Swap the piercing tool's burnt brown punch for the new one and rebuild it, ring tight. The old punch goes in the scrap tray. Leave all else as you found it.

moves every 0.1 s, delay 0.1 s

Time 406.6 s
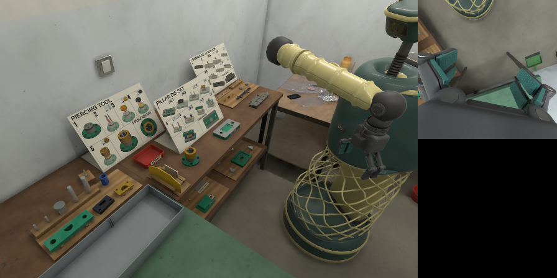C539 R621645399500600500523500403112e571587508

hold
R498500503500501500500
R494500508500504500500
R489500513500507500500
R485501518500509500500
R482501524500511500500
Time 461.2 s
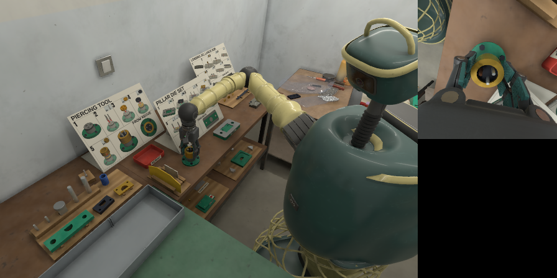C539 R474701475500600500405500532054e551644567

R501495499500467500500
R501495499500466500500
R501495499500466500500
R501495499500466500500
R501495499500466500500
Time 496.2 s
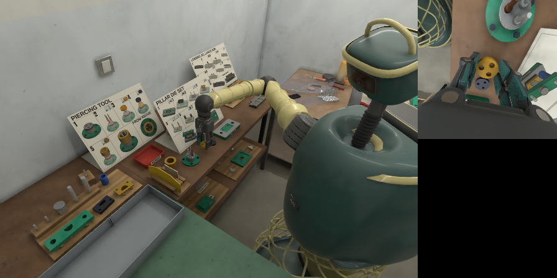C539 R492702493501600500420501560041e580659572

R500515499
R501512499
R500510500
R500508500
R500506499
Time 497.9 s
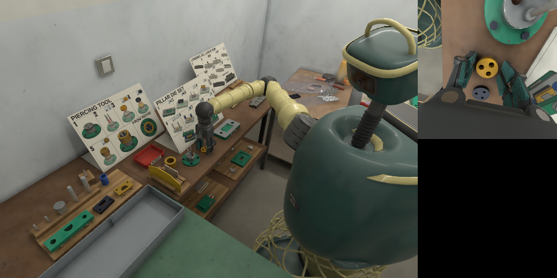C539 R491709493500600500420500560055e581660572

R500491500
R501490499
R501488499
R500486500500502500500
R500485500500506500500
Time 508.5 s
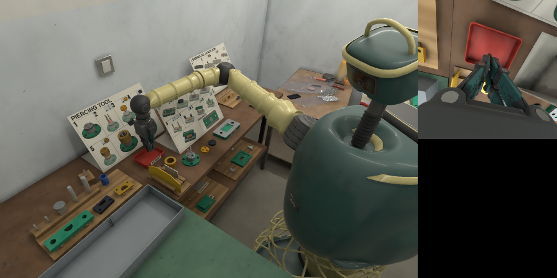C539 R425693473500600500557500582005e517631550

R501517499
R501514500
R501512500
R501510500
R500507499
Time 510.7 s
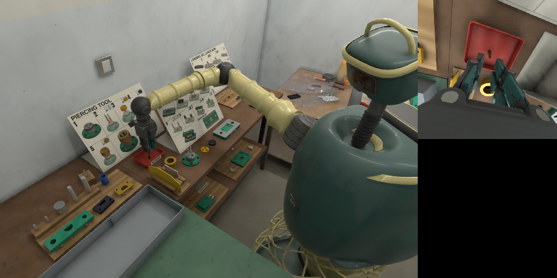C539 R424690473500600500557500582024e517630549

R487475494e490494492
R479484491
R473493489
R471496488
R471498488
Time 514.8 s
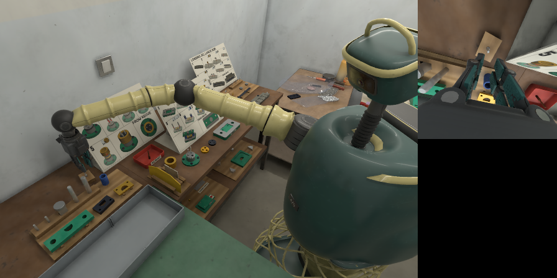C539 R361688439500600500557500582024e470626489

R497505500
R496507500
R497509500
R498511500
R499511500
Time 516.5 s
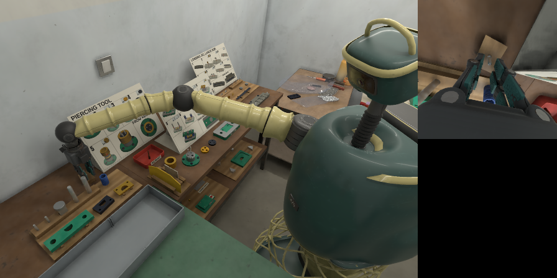C539 R359701439500600500557500582024e469632487

R500499499
R499499498500500500476
hold
hold
hold
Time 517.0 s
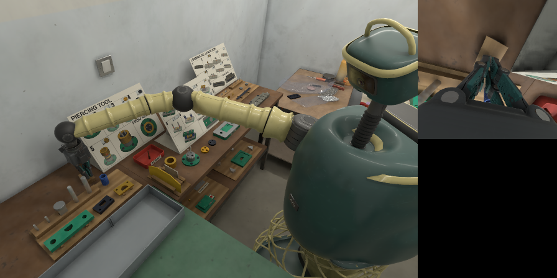C539 R359701439500600500558500582005e469633486

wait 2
R501498500
R501496500
R501494500
R501493499
R500492499
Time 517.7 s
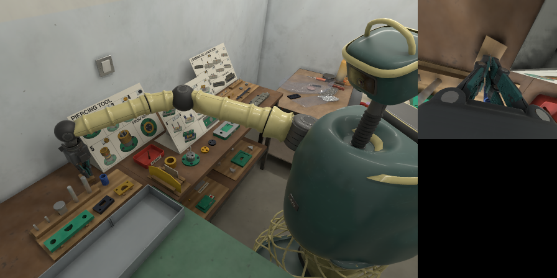C539 R359699439500600500557500582005e469632487

R500492500
R501492500
R501492500
R500491499
R500492499
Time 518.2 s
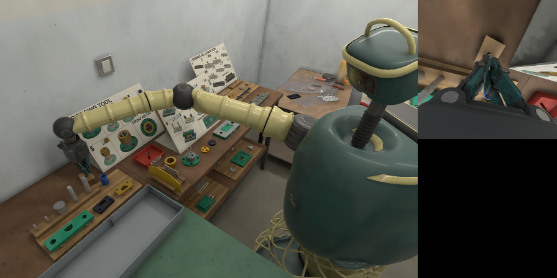C539 R359695439500600500557500582005e469630487

R500493499
R500495500
hold
hold
hold
R501495499
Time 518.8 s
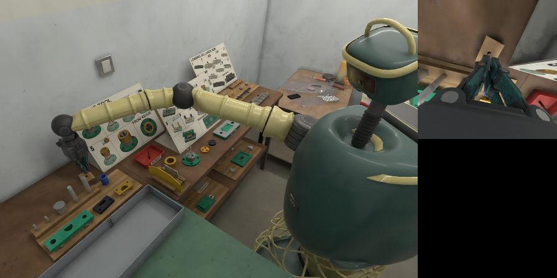C539 R359693439500600500557500582005e469629486

R501491499
R501486499
R500484499
R500481499
R501479499
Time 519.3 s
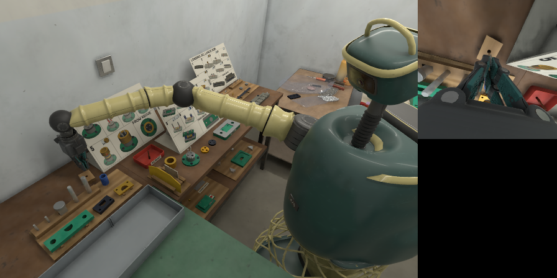C539 R359688439500600500557500582005e469627486

R506477501
R511478503e506491512
R520484505e511493524
R529492508e515495534
R535498509
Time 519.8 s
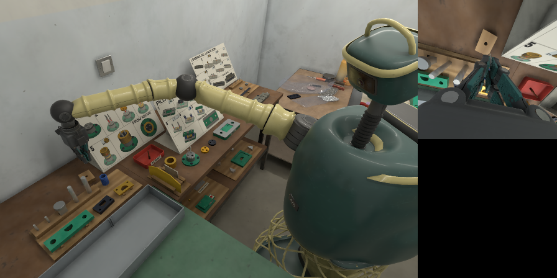C539 R365678441500600500558500582005e472622492

R538499509
R540499510
R543499512
R544499512
R544500511
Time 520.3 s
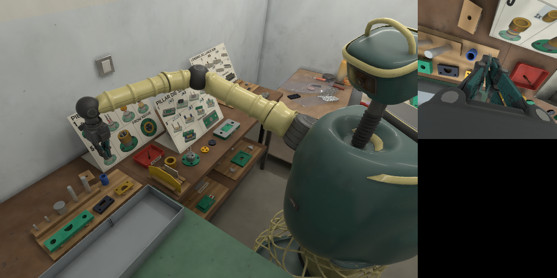C539 R389677447499600500557500582005e487620517

R543500510e525504533
R544499510e525507532
R543499511
R543499511
R543500511
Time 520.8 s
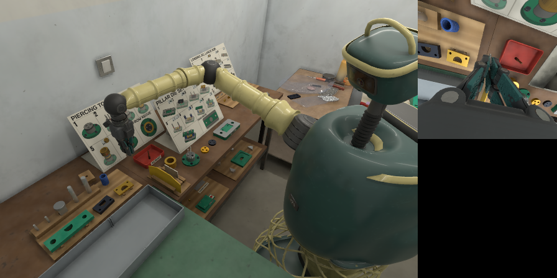C539 R412677453499600500557500582005e501622534

R543500512
R543500512
R543500512
R544500511
R545500511
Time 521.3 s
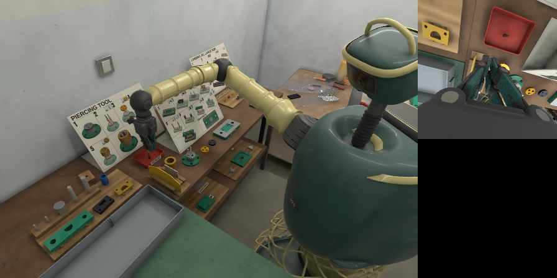C539 R432677459499600500558500582005e513625545

R544500511e529515522
R543500511
R542501511
R542500511
R541499510
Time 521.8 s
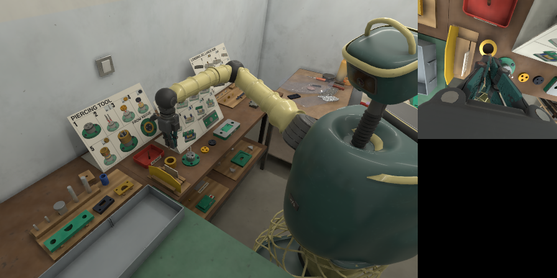C539 R456678465499600500558500582005e529631557

R540499510
R537500509
R534501508
R528505507
R521512505
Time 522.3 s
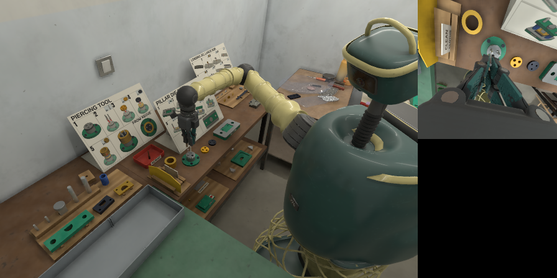C539 R476678470500600500557500582005e545639565

R512518503
R505520501
R501519500
R500516499
R501512499
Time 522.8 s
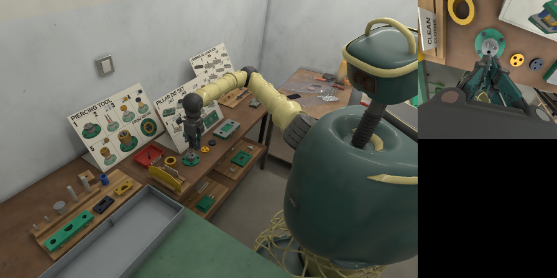C539 R480688471501600500557500582005e551643567

R501509500
R500505500
hold
hold
hold
R500501499
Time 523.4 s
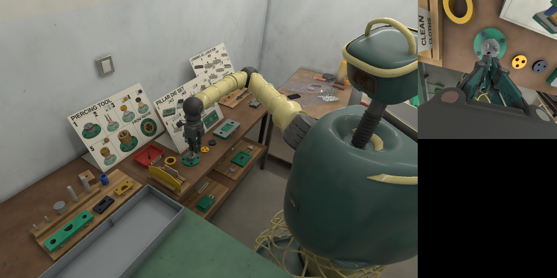C539 R480691471500600500557500582005e551644567

R500502499
R499503499
R499503499
hold
hold
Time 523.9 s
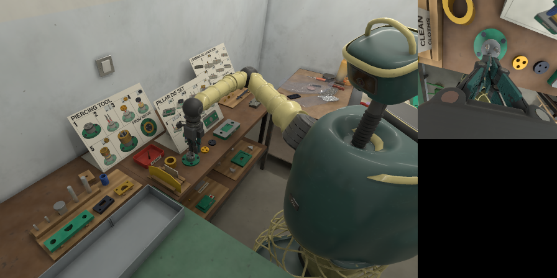C539 R480692471501600500557500582005e551644567

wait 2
R501500500
R501501500
hold
R500501499
R500502499
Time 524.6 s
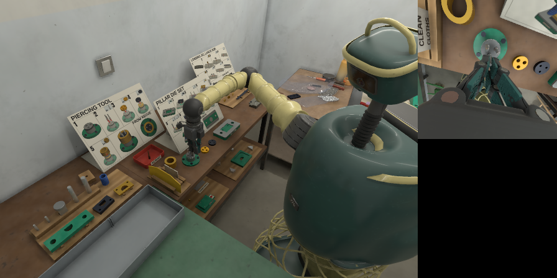C539 R480693471500600500557500582005e551644567

R500502499
R500502500
hold
hold
R501500499
hold
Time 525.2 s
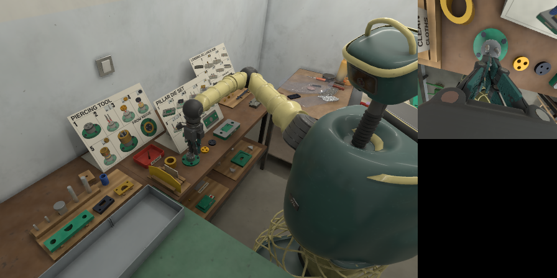C539 R480694471500600500557500582005e551644567

hold
R500501500
R500502500
R500502500
R500502499
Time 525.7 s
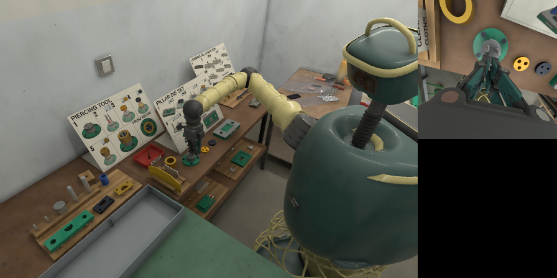C539 R480695471500600500557500582005e551645567

hold
hold
hold
R501501500
R501502500
R500503499
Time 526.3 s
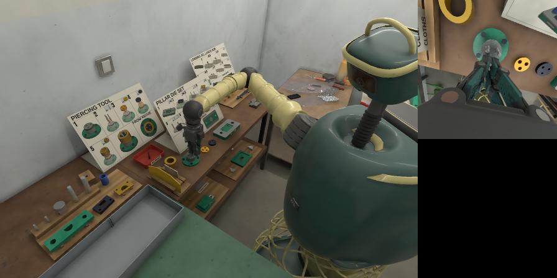C539 R480696471500600500557500582005e552645567

R500504499
R500504499
R500504500
R500503500
R500504500
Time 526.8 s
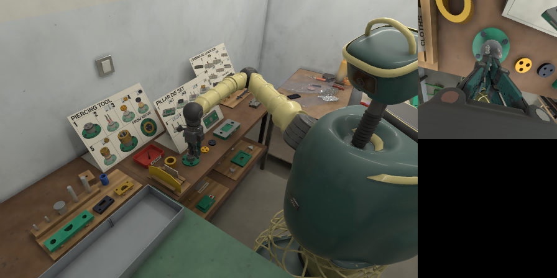C539 R480697471500600500557500582005e551645567

hold
R500505500
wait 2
R500503500
R500502500
R500501500
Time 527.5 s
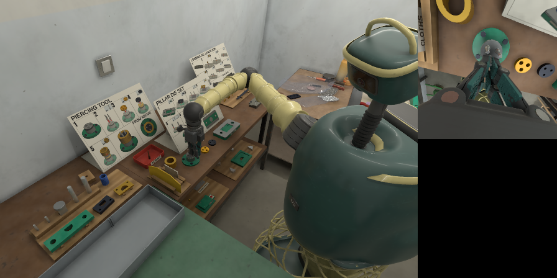C539 R480697471500600500557500582005e551645567

R500500500
R500499500
R501498500
hold
hold
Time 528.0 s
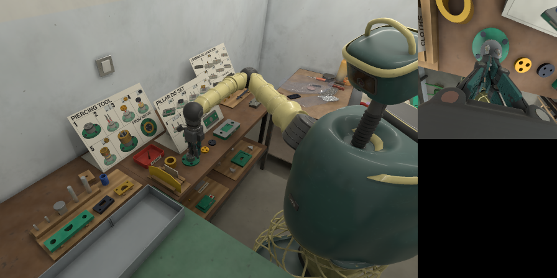C539 R480697471500600500557500582005e552645567

R500499499
hold
hold
R500501500
R500502500
R500503500
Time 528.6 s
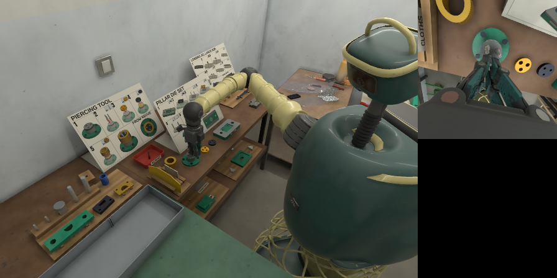C539 R480697471500600500557500582005e552645567

R500503499
R500505499
R500506500
R500507500
R500508500
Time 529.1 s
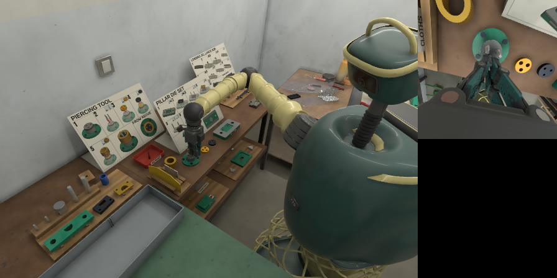C539 R480697471500600500557500582005e551645567

hold
hold
R501505500
R501502500499500499518
R501501500
hold
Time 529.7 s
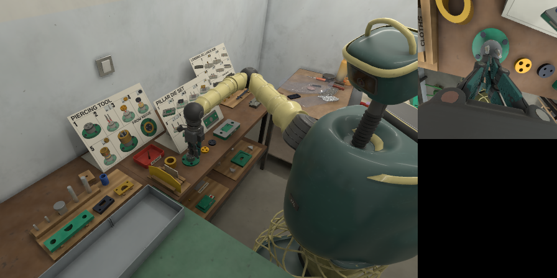C539 R480698471500600500557500582022e552645567

hold
R500499499
R500496499
R500492500
R500489500
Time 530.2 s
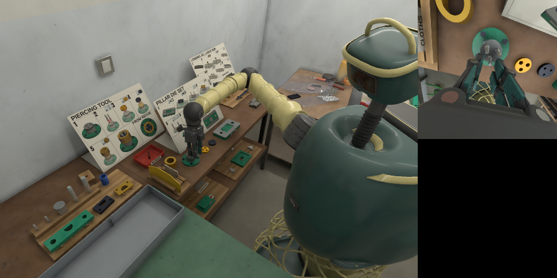C539 R480696471500600500557500582024e552645567

R500487499
R500485499
R500485499
R500488500
R500492500
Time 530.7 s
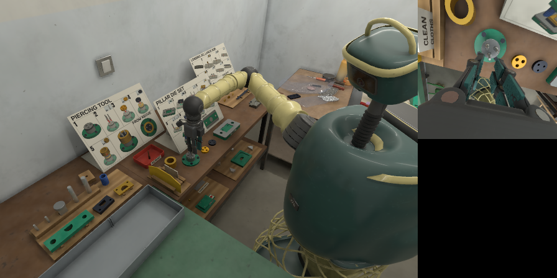C539 R480689471500600500558500582024e551644567

R500495500
hold
hold
hold
R501499499500498500532
R501498500500496500500
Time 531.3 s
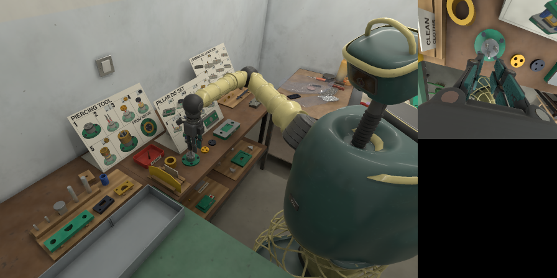C539 R480688471500600500557500582024e551644567

R501497502500495500500
R502497503500493500500
R503497504500491500500
R504498504500490500500
R504499505500489500500
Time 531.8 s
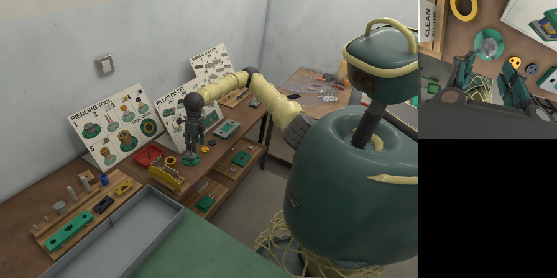C539 R481687473500600499544500590056e554645568

R504500507500488500500
R504500508500486500500
R505499508500485500500
R505499509501483500500
R506500510501482500500
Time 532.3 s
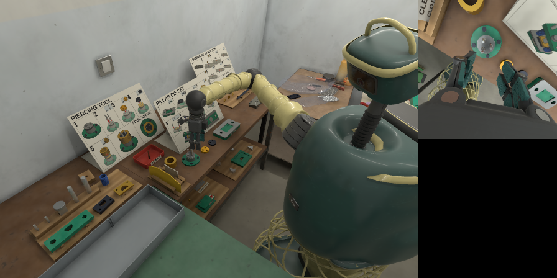C539 R483686478500600500518500598056e559648569

R506500511500481500500
R506500511500481500500
R505500510500481500500
R505499510500481500500
R506499510500481500500
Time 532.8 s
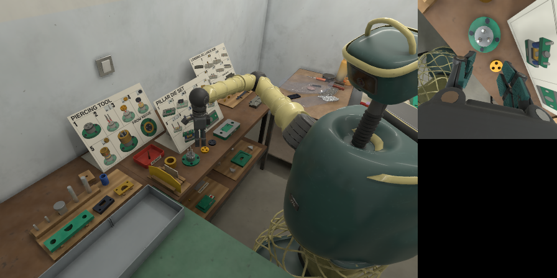C539 R486686483500600499483501598056e566653571

R507500511500481500500e514504502
R506501510501481500500
R506501510501481500500
R506502509500481500500
R506504510500482500500
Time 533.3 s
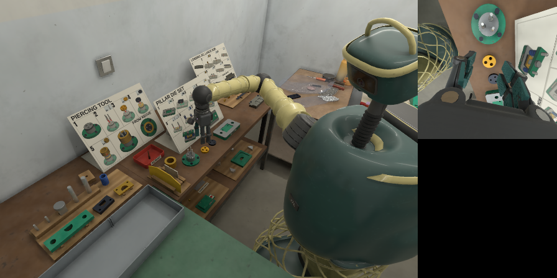C539 R489687489500600500449500586056e573656572

R505507508500482500500
R504508506500481500500
R503510505500481500500
R502511503501482500500
R501512501501488500500
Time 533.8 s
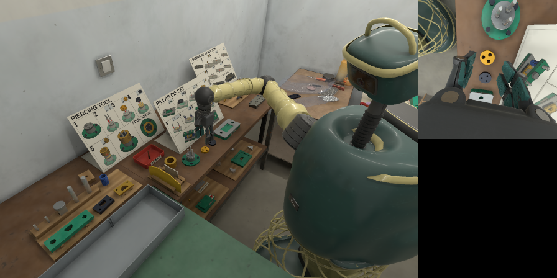C539 R491692493500600500422500563056e579659572

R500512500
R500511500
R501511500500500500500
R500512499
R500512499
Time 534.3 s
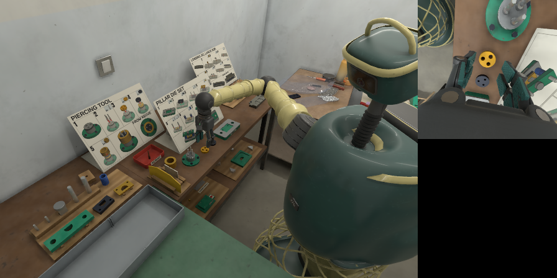C539 R491699493500600500420500560056e580659572

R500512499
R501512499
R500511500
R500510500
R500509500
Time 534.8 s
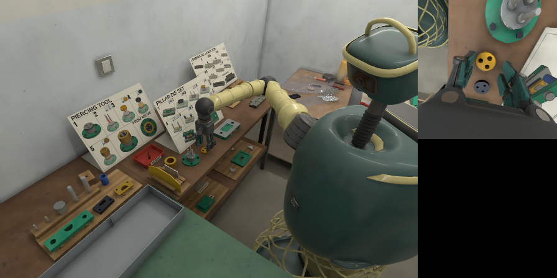C539 R491705493500600500420500560056e581660572

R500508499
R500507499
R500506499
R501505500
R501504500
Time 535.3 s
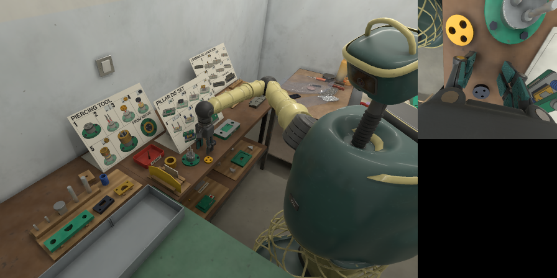C539 R491709493500600500420500560056e582660572

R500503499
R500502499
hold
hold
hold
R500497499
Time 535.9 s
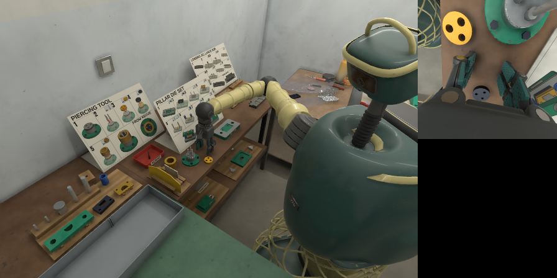C539 R492710493500600500420500560056e582660572

R500494500
R500490500
R501487499500501500500
R502484496500508500500
R502483493500515500500
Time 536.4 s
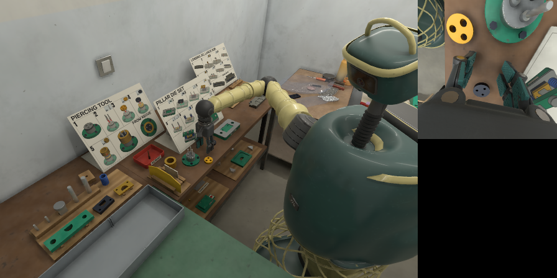C539 R492706493500600500421500562056e581660572

R502487487500518500500
R503492482500518499500
R504497480500518499500
R504499480500519500500
R505499480500519500500
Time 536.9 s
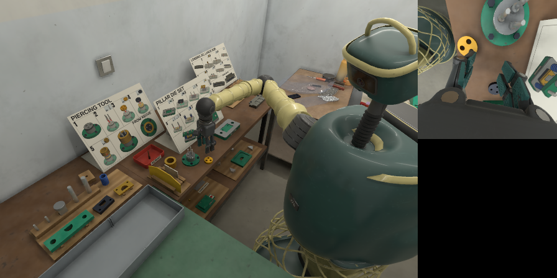C539 R493701485500600500446500584056e574657572

R505499480500518500500
R505501480500518500500
R505503481499517500500
R504506486499510500500
R502509492
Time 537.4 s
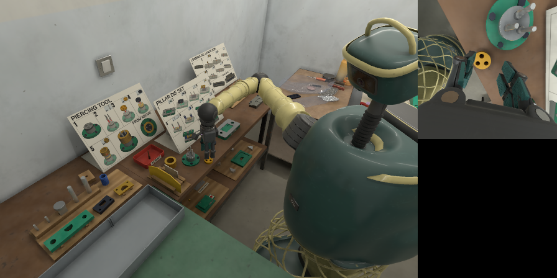C539 R496702475500600500476500597056e567653571

R501509496500501500500
R501507499
hold
hold
R500500499
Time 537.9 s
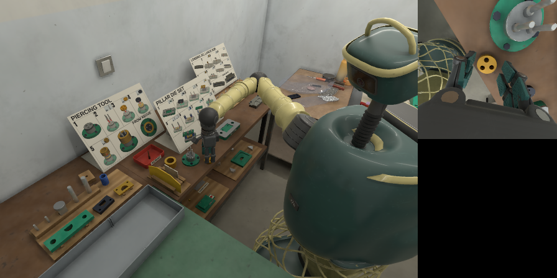C539 R496705473500600500478500597056e567653571

hold
hold
R500501499
R500503499
R500505499
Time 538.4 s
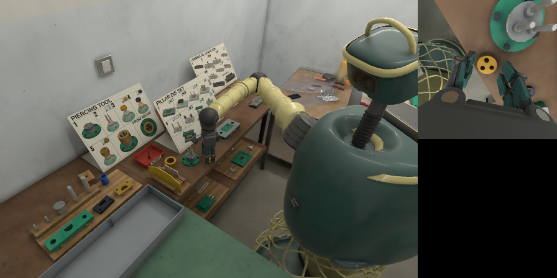C539 R496706473500600500477500597056e566653571

R500506499
R500506499
R500506500
R500505500
R500504499
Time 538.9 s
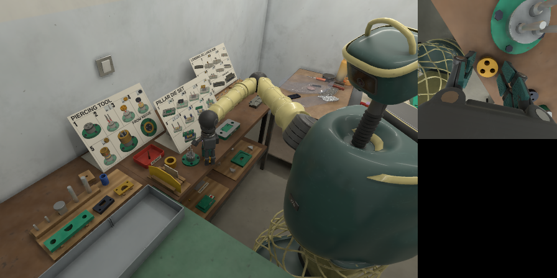C539 R496709473500600500477500597056e566653571

R500502499
hold
R501500500500500500479
hold
hold
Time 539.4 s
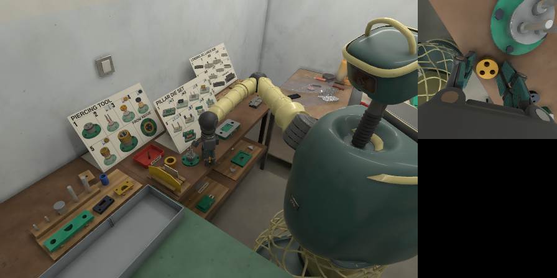C539 R496710473500600500477500597048e566653571

hold
R500500499
hold
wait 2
R500497500
R500495500
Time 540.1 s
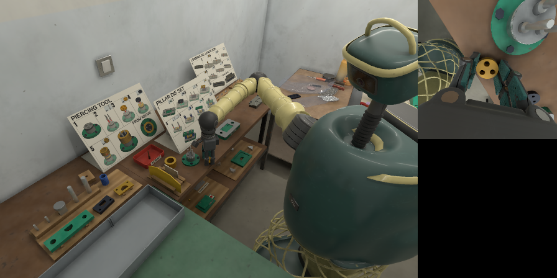C539 R496710473500600500477500597042e566653571

R500493500
R500491500500501500500
R500488500
R500486499500501500500
R500484499500501500500
